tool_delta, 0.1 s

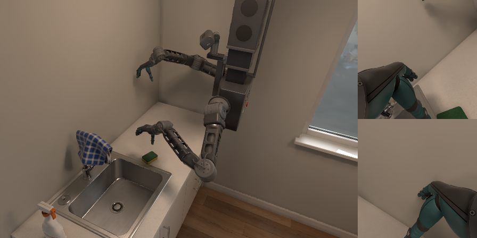R -198 716 1586, 0 100 0, -92 0 40, 96, tips 15 -12 123, 21 106 124, 4 106 125, -13 107 122. L -148 956 1203, -21 97 14, 79 25 -57, 95, tips 15 8 124, 21 -102 126, 4 -102 125, -13 -103 122. Base. Camera 2060, 4 55 83, 100 -6 0

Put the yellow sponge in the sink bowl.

R500500500 L507522544487502508499t500500500i500500500m500500499 B500500500
